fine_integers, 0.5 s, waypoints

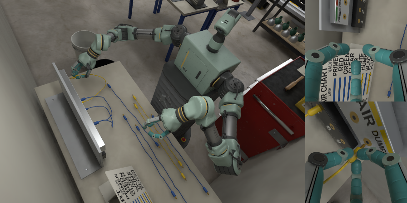R 640 -326 199, 67 1 -74, 39 -86 33, 10, tips 0 -14 146, 9 5 144, -13 8 146. L 510 177 341, 56 -31 -77, -76 -57 -32, 26, tips 0 21 146, 18 -10 147, -18 -11 147. Base. Camera 785 363 1018, -44 -35 -83, -81 55 20
63988,-32586,19929,26757,7452,10305,1027,0,-1357,14591,915,474,14429,-1320,818,14638,51043,17735,34094,-25664,14561,-10577,2588,0,2073,14638,1841,-1035,14678,-1809,-1059,14652,0,0,0

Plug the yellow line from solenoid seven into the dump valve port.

64786,-32679,19774,26750,7424,10333,0,0,-1044,14462,930,471,14426,-1009,472,14506,51021,17738,34108,-25665,14559,-10583,2576,0,2080,14637,1862,-1002,14621,-1868,-1039,14597,2,-10,-1
